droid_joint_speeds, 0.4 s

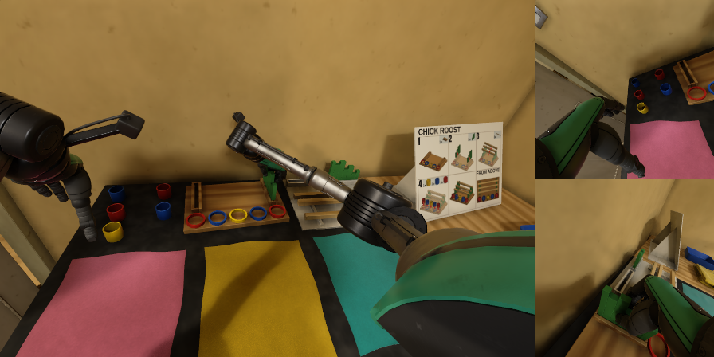R joints 64 43 -49 70 16 -103 123, 612 -478 889, 30 -18 -94, -32 -94 8, 7, tips 15 33 124, 21 55 126, 4 55 125, -13 53 122, -28 55 109. L joints 61 2 -40 100 13 -110 43, 538 -14 1006, 0 0 -100, -100 0 0, 96, tips 15 12 123, 21 -106 124, 4 -106 125, -13 -107 122, -28 -104 102. Torso joints 230. Base. Head -38 28. Camera 135 -56 1299, 62 -54 -56, -61 -79 9

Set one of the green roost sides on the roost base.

[-0.02, -0.01, 0.00, -0.03, -0.01, 0.03, 0.02, 1.00, 0.000, 0.000, 0.000, 0.000, 0.000, 0.000, 0.000, 0.000, 0.000, 0.000, 0.000, 0.000, 0.000, 0.000, 0.000, 0.00, 0.00, 0.00, 0.00, 0.00, 0.00, 0.00, 0.00, 0.000, 0.000, 0.000, 0.000, 0.000, 0.000, 0.000, 0.000, 0.000, 0.000, 0.000, 0.000, 0.000, 0.000, 0.000, 0.000, 0.000, 0.000, 0.000, 0.00, 0.00]
